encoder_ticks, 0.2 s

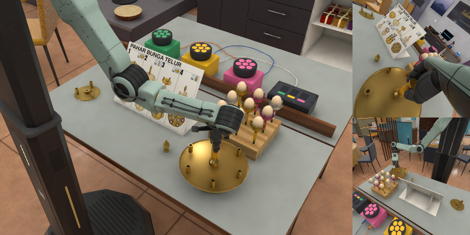R joints 73 29 65 35 -108 -107, 332 -452 178, 0 0 -100, 74 67 0, 22, tips 20 35 149, 30 77 150, 8 76 150, -14 49 79. Torso joints 837. Base. Camera -371 -978 1060, 52 54 -66, 72 -69 0
2874,2382,2792,2452,815,829,22,20,35,149,30,77,150,8,76,150,-14,49,79,837,0,0,2048

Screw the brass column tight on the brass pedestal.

2873,2382,2792,2452,815,830,18,20,35,148,30,71,150,8,71,150,-14,49,79,837,0,0,2048
